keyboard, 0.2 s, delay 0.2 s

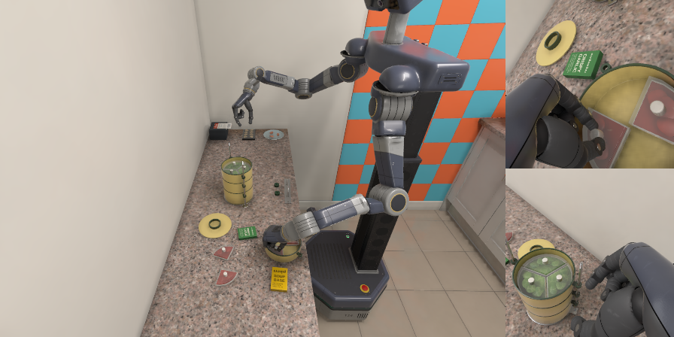R -53 551 1133, 19 88 -43, -91 0 -41, 22, tips 15 21 124, 15 72 125, 7 43 74, -10 40 66, -21 39 60. L 63 830 646, 0 100 0, 79 1 -61, 2, tips 15 -33 124, 16 -57 126, 6 -43 73, -10 -41 65, -21 -39 59. Base. Camera 872, -2 58 81, 100 3 0

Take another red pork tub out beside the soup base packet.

L> r4 x2 middle 0 0 -1 ring 0 0 -1 little 0 -1 -2
